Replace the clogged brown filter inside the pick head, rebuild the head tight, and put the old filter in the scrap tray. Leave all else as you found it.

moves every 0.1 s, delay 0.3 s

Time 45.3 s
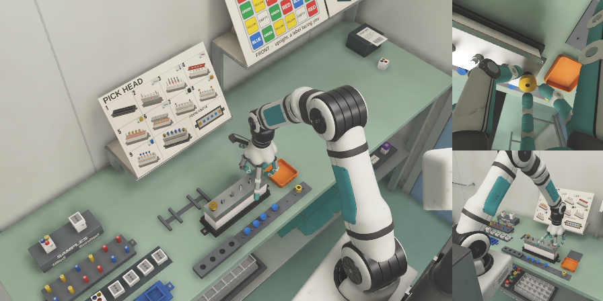C551 R529823488500600500600500500036t500474646i609465633m515521646r485521646l391465633e562688425

R500499499500551500500t500504500m497497500r502496500
R501499499500533500500m497497500r502496500
R501499500500512500500t500504500m497496500r502497500
Rt500503498i503499497m498497498r502497498l497499497
Rt500509495i500500499m495494495r505493495l500500499
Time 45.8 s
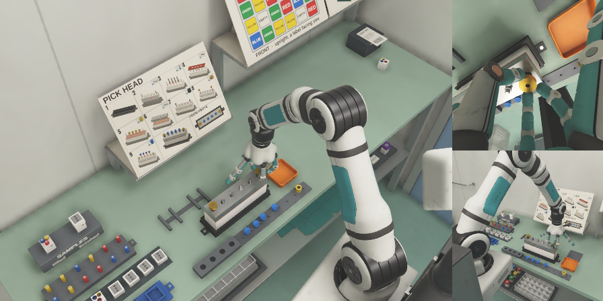C551 R529823488500600500564500423024t500480646i609465633m512517647r488516647l391465633e562688425

R501500499500498500500t500513492i497501502m493490493r508489493l503501503
R501499499501480500500i495501504l505501504
R501498499501459500500t500513493i496501503l505501504
R501498499500449500500i498501502l505501503
R501499500500447500500i499501501r508491494l504501503
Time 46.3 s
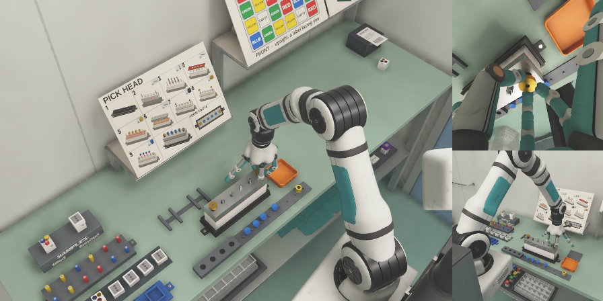C551 R529824488500600500572500430021t500482645i603466637m511515646r489514646l394466636e561688425

R501499500500447500500i499500500l503501502
R501498499500447500500l504502503
R501498499500447500500l502501501
R501499499500447500500i496501502l502501501
R501499499500446500500i494502504l502500501
